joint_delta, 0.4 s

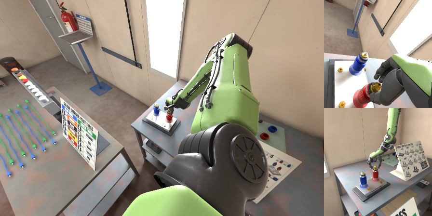R joints -63 105 105 -36 137, 378 -504 985, 2 1 -100, 80 -60 1, 33, tips 15 23 124, 23 71 125, 7 71 125, -10 40 66. Torso joints 879. Base. Head -52 50. Camera 98 -61 1630, 39 -51 -77, -79 -61 0

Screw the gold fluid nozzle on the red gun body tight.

R558430468616296501t500499500i500500500m500500500r500500500 T501 B500500500
